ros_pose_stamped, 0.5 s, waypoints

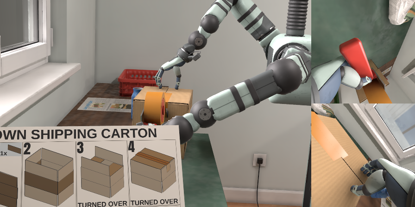R 487 -11 966, 1 1 -100, 100 8 1, 47, tips 13 10 105, 18 70 105, 4 70 105, -10 71 102. L 489 427 912, 48 -85 22, 0 26 97, 16, tips 11 -25 104, 17 -53 104, 2 -53 105, -11 -53 102. Base. Camera 313 1687 1274, 13 -97 -22, -99 -14 4
right_pose: {position: {x: 0.4869, y: -0.0111, z: 0.9656}, orientation: {x: -0.677, y: -0.736, z: -0.006, w: 0.002}}
right_gripper: {position: 0.0475}
right_thumb: {thumb_x: 0.0131, thumb_y: 0.0096, thumb_z: 0.1046}
right_index: {index_x: 0.0182, index_y: 0.0696, index_z: 0.1051}
right_middle: {middle_x: 0.0037, middle_y: 0.0698, middle_z: 0.1047}
right_ring: {ring_x: -0.0105, ring_y: 0.0712, ring_z: 0.1022}
left_pose: {position: {x: 0.4892, y: 0.4271, z: 0.9116}, orientation: {x: 0.590, y: 0.199, z: 0.152, w: 0.767}}
left_gripper: {position: 0.0156}
left_thumb: {thumb_x: 0.0108, thumb_y: -0.0249, thumb_z: 0.1041}
left_index: {index_x: 0.0172, index_y: -0.0528, index_z: 0.1045}
left_middle: {middle_x: 0.0024, middle_y: -0.0535, middle_z: 0.1045}
left_ring: {ring_x: -0.0114, ring_y: -0.0527, ring_z: 0.1021}
base: {forward: 0.0000, left: 0.0000, turn_left: 0.000}

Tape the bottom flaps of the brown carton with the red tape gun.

right_pose: {position: {x: 0.4857, y: -0.0129, z: 0.9591}, orientation: {x: -0.677, y: -0.736, z: -0.004, w: 0.000}}
right_gripper: {position: 0.0477}
right_thumb: {thumb_x: 0.0127, thumb_y: 0.0094, thumb_z: 0.1047}
right_index: {index_x: 0.0181, index_y: 0.0697, index_z: 0.1051}
right_middle: {middle_x: 0.0034, middle_y: 0.0699, middle_z: 0.1049}
right_ring: {ring_x: -0.0105, ring_y: 0.0714, ring_z: 0.1022}
left_pose: {position: {x: 0.4902, y: 0.4154, z: 0.9140}, orientation: {x: 0.588, y: 0.200, z: 0.151, w: 0.769}}
left_gripper: {position: 0.0006}
left_thumb: {thumb_x: 0.0142, thumb_y: -0.0641, thumb_z: 0.0821}
left_index: {index_x: 0.0165, index_y: -0.0280, index_z: 0.0925}
left_middle: {middle_x: 0.0033, middle_y: -0.0418, middle_z: 0.0999}
left_ring: {ring_x: -0.0102, ring_y: -0.0446, ring_z: 0.0996}
base: {forward: -0.0002, left: -0.0001, turn_left: 0.000}
